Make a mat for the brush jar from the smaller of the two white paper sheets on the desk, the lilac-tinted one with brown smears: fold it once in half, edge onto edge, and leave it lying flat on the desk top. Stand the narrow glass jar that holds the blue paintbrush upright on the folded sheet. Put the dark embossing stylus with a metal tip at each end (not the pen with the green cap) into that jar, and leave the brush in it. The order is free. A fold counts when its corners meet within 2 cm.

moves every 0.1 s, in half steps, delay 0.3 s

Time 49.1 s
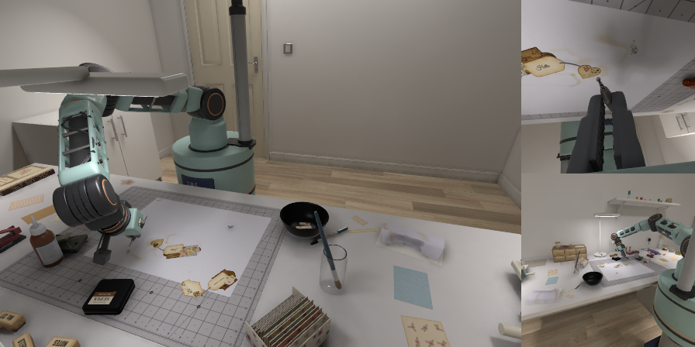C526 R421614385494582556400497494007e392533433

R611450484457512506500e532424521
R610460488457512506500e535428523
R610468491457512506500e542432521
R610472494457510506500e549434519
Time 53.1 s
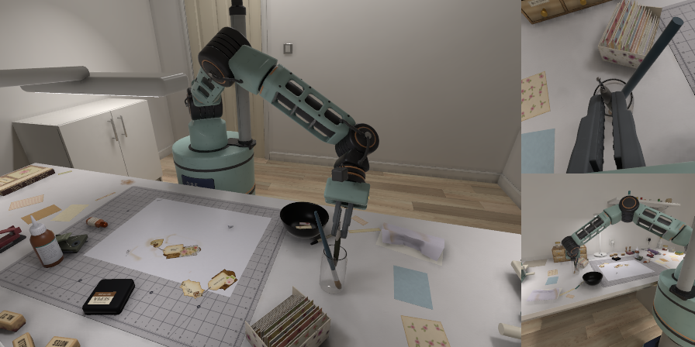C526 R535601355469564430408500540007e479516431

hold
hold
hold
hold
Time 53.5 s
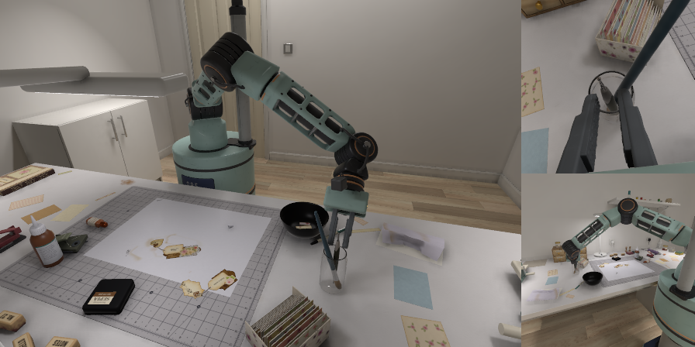C526 R535606355469564430408500540018e480518430

R506496515500500500509
R513494531500500500537
R517496542
R514504540502500501540
R503518518502502501534
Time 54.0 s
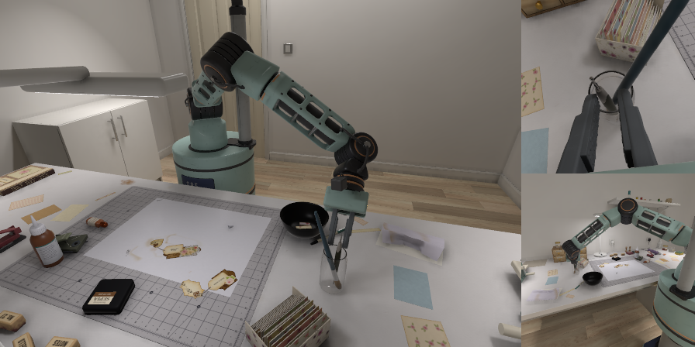C526 R535606355469564430408500540018e480518430

R494532495502502501518e502524488
R484542472e495536481
R480544461
R480540461
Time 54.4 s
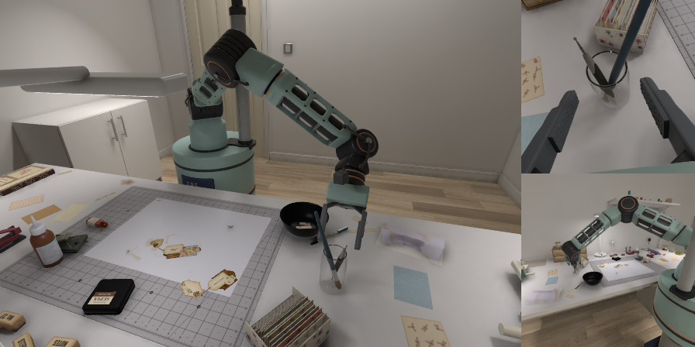C526 R538606361469564430408500540075e482517432

R484532466
R490520477
hold
hold
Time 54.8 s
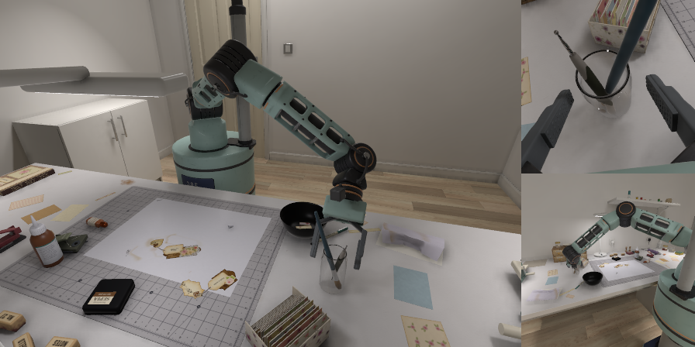C526 R535614356468564430409499541080e481523429

hold
R499498502500498500466
hold
hold
R500498500
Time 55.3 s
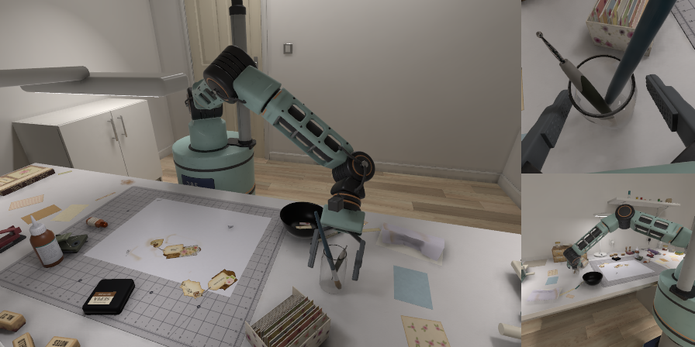C526 R533617353468564430409499541080e481526428

hold
hold
hold
hold
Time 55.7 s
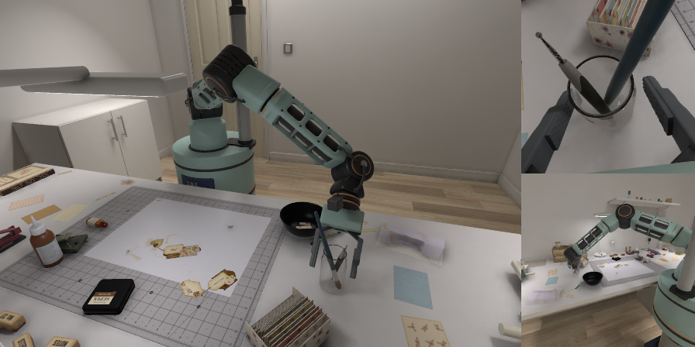C526 R533617353469565430408499540072e481525428

R500496500
R500478500498500499490
R503456503
R518426512500498500500
R540414524500492500500
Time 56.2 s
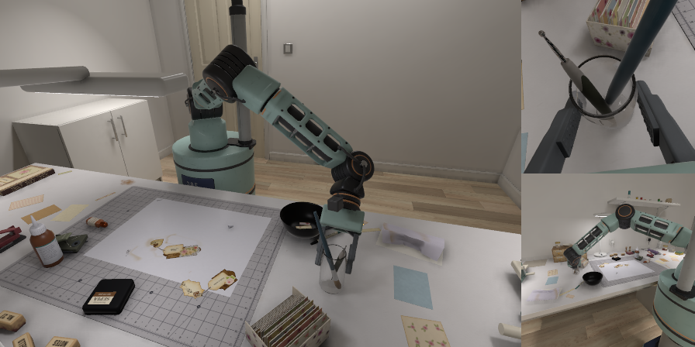C526 R533616353469565430408499540051e481525428

R573426543500486500500e518464525
R596452557500480500500e534480525
R614478566500478500500e548500523
R618486567499478502500e557506525
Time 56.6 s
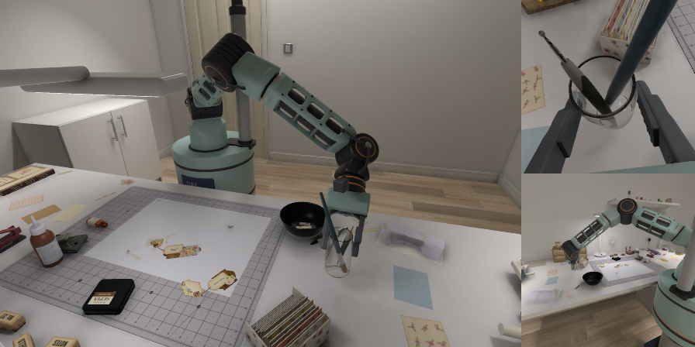C526 R537605355471564429407500538051e480519430

R618490570498476499500
R620490568498476499500
R620490571498476499500
R620492571500476500500
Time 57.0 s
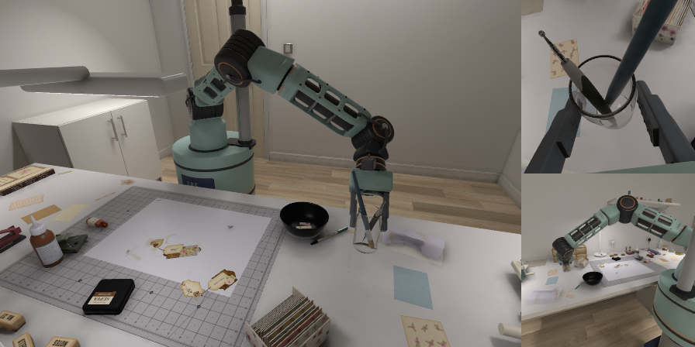C526 R557600366480564426403500526051e488517434

R620494571500476500500e559522532
R615496567500476500500e557528531
R603512560498478499500
R584534552498482499500
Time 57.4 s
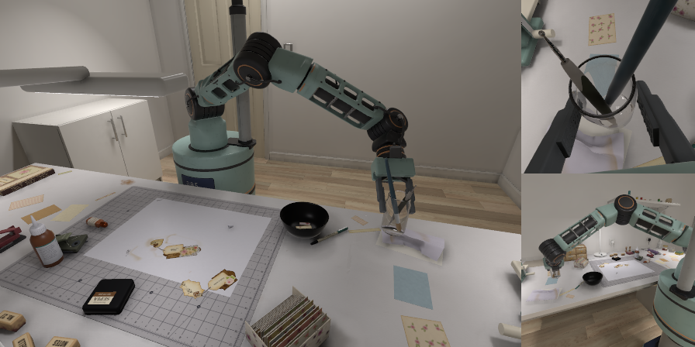C526 R578599378491564424401500511051e498519440

R553556533498488499500
R526566516
R506558505
R499542502
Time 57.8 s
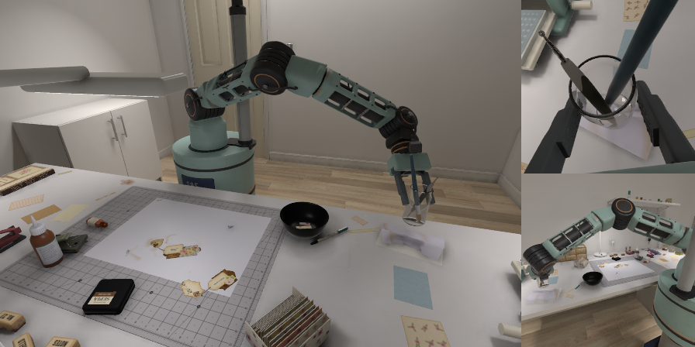C526 R595602388501564423400500499051e508524445

R499528502
R499526502
R500524500
R500520500
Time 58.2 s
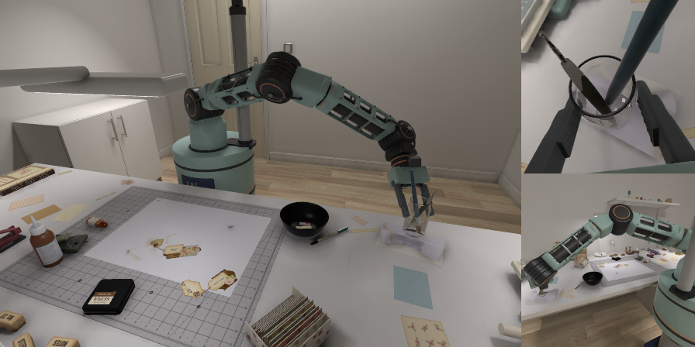C526 R597612389502564423400500497051e512530446

R500512500
hold
hold
hold
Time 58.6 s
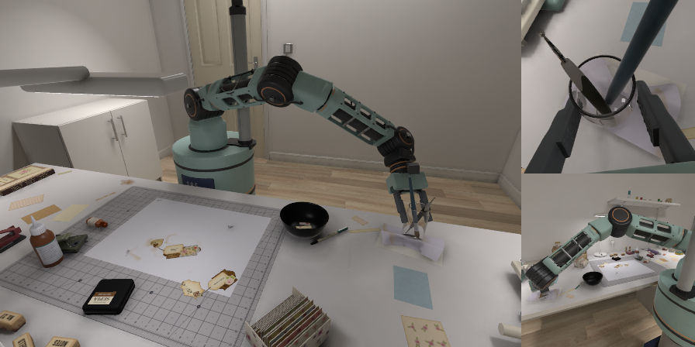C526 R597616389502564423400500497051e513533446

R499500502500500500521
hold
hold
R500498500
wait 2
R501492508e497498497
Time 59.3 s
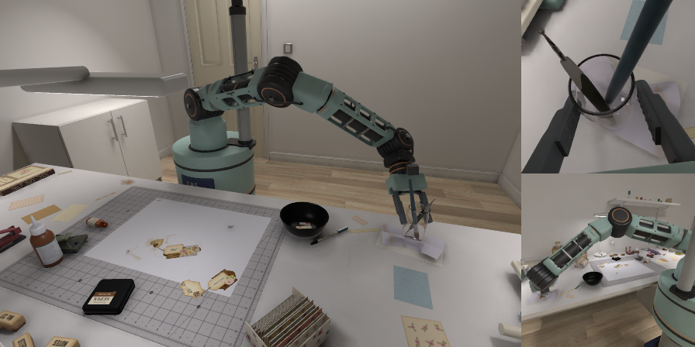C526 R597616390502564423400500497063e513533446

R500480523
R497464542
R498446557
R497434567500500500506
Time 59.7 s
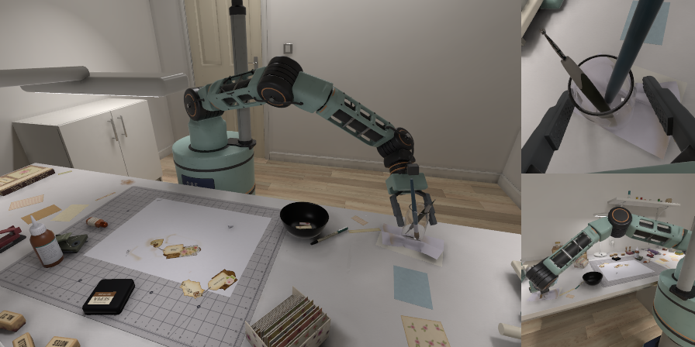C526 R597616390502564423400500497072e513533446

R498426573
R498428566502500501508
R499440553e492458517
R498460534e495476509
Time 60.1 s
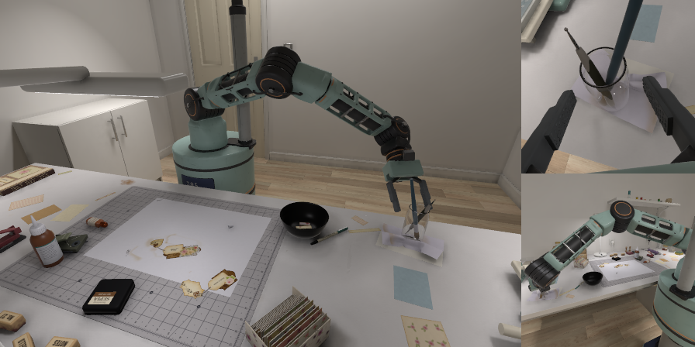C526 R597608398503564423400501497072e512526447

R497480516500502500500e497492503
hold
hold
hold
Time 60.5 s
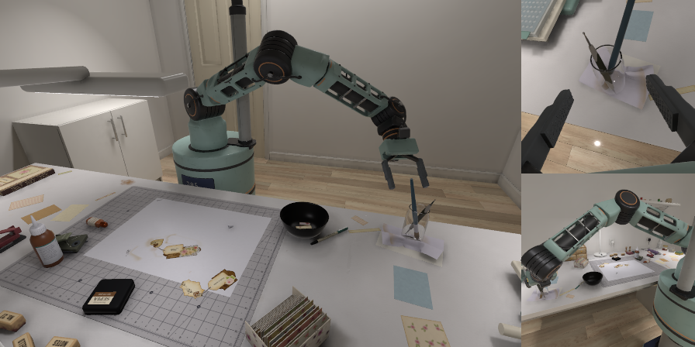C526 R596598408503564423400500497080e510518451

hold
hold
hold
hold
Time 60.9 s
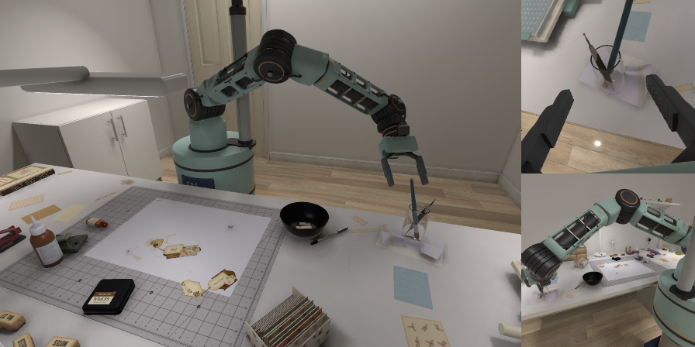C526 R596597409502564423400500498080e510517451

hold
hold
hold
hold
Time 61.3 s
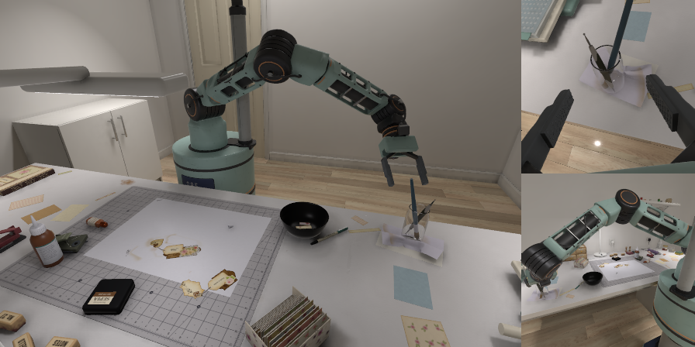C526 R596597409502564423400500498080e510517451

hold
hold
hold
hold
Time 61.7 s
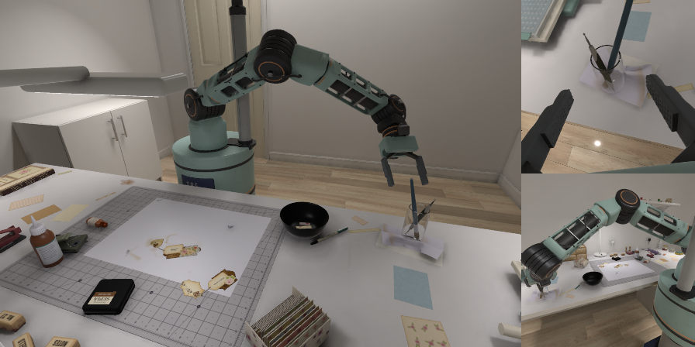C526 R596597409502564423400500498080e510517451

done
